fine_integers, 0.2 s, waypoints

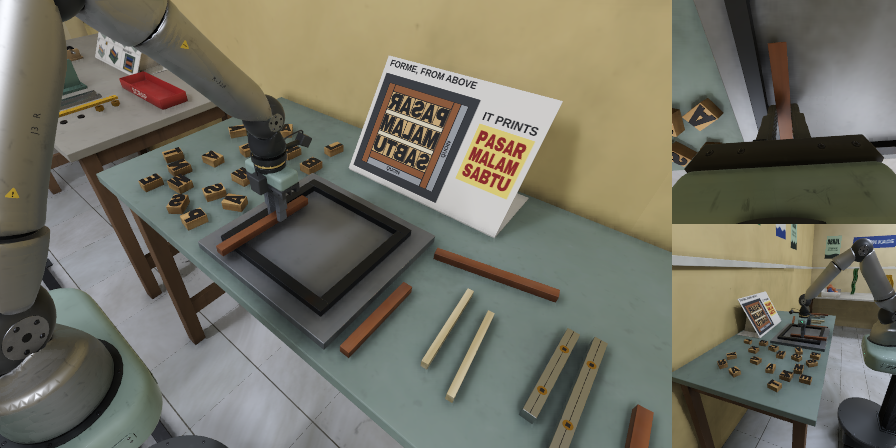R 508 72 53, 0 0 -100, 0 -100 0, 19. Base. Camera 112 -466 587, 55 51 -66, 67 -74 -1
50771,7170,5285,-31393,43,-74,1884,0,0,0

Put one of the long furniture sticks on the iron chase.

50931,7228,4793,-31418,38,196,949,-2,1,0
